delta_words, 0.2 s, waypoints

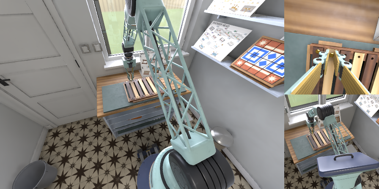R -126 661 852, 0 100 -1, 95 0 31, 14. Camera 749, 0 74 68, 100 0 0

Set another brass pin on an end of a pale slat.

R down 1 tipaway 0 open 9
